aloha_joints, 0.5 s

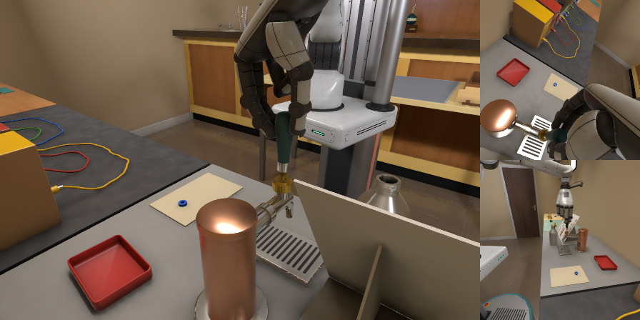R joints -38 33 66 -53 113 87, 582 347 264, -4 31 -95, 7 -95 -31, 21, tips 22 44 176, 33 86 177, 8 86 178, -14 58 84, -30 58 76. Torso joints 530. Base. Camera 888 642 415, -54 -71 -45, -79 61 -2
[-0.663, 0.570, 1.149, -0.919, 1.981, 1.515, 0.15, 0.022, 0.044, 0.176, 0.033, 0.086, 0.177, 0.008, 0.086, 0.178, -0.014, 0.058, 0.084, -0.030, 0.058, 0.076, 0.530, 0.000, 0.000, 0.000]

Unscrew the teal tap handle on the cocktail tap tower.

[-0.629, 0.406, 1.392, -0.693, 1.391, 0.694, 0.04, 0.024, 0.078, 0.163, 0.031, 0.071, 0.172, 0.007, 0.068, 0.169, -0.015, 0.061, 0.079, -0.030, 0.059, 0.072, 0.530, 0.000, 0.000, 0.000]
